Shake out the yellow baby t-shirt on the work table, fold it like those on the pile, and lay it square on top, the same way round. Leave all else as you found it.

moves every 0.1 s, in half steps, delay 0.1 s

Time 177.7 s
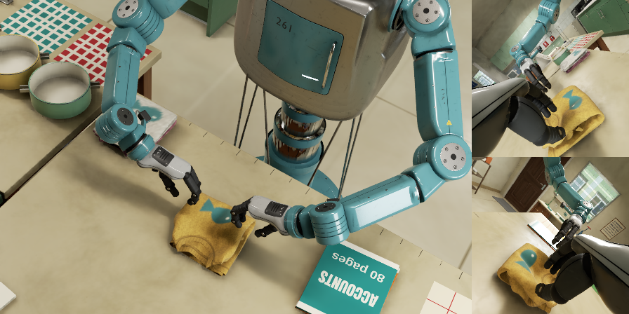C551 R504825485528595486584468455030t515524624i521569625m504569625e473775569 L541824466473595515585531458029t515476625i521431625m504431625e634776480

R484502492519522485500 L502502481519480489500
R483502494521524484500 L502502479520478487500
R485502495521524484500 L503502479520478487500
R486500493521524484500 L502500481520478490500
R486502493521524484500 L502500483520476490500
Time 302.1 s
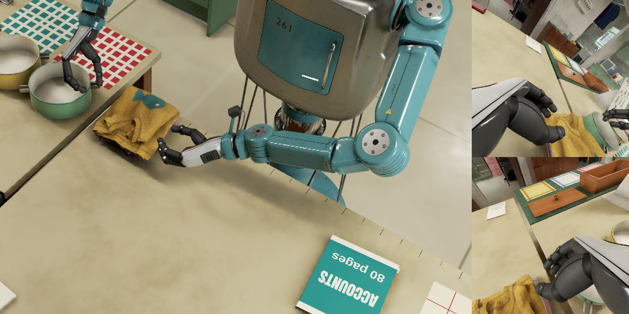C551 R445815556544569443410536475028t515526625i521568625m504568626e460734649 L494819522431524568563473573028t515475625i521432626m504432625e603773482

R502484510496494503500 L497488501468516507500
R502484510495492502500 L496488503468518507500
R504486511495492502500 L497490501468518507500
R504486511495494502500 L497490501468516507500
R505488513495494502500 L498490499468516507500
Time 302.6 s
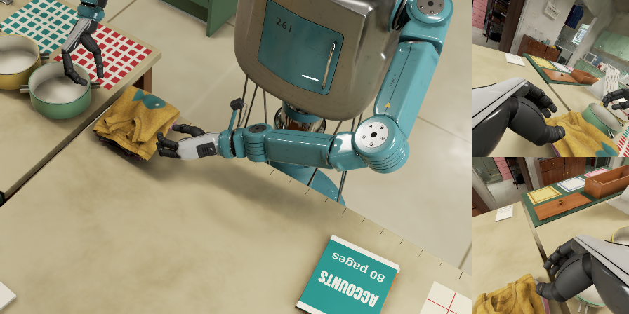C551 R445811559546568443411533468028t515526625i521568625m504568626e461729651 L494817522440540569575497566028t515475625i521432626m504432625e600766480

R505490513495492502500 L500488500471516506500
R505488513495492502500 L500490500471516506500
R505486513495494502500 L497490501468516507500
R506488512494494504500 L497490501468518507500
R507490512494494504500 L499490502468518507500
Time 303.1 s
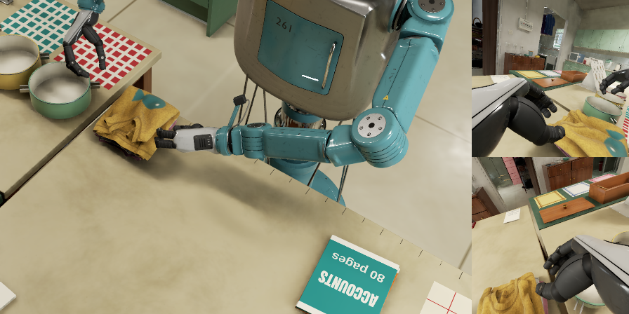C551 R446808562548566442413530461028t515526625i521568625m504568626e462721650 L494815522447556563583519552028t515475625i521432626m504432625e597759478

R506488514495492502500 L500492500469516505500
R506488514495492502500 L499492502471516506500
R506490514495494502500e501472485 L498492504470518508500
R506490514495494502500e503476490 L500492504468518507500
R508490515495492502500 L500492504468516507500
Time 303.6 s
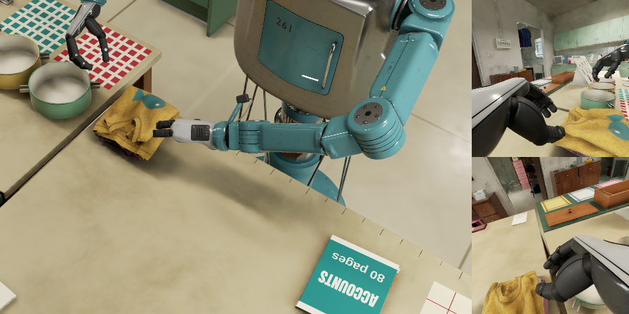C551 R448805565550564442414525455028t515526625i521568625m504568626e463715648 L494813522453570553588536531028t515475625i521432626m504432625e594752478

R508490515495492502500 L502494505469516505500
R508492515495494502500 L500496504469516505500e493480501
R510492516495494502500 L500496500470516508500
R510492516495494502500 L502496501470518508500
R507492517495494502500 L501496503471516506500e489480504
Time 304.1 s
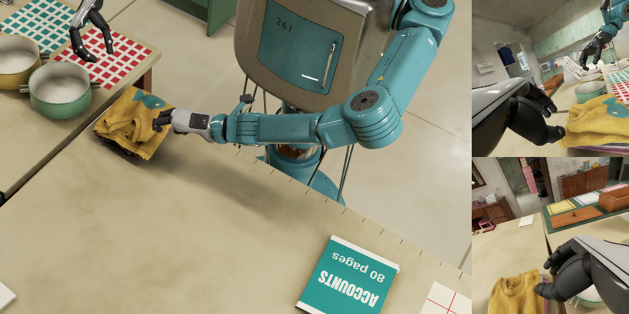C551 R450802570552562442417521448028t515526625i521568625m504568626e464710647 L494812522455581538588547505028t515475625i521432626m504432625e591746478

R506494514496494503500 L498498504476512504500
R506496510497496501500 L498500504483508503500
R505498504497498501500 L499500502490506502500
hold
L500500500
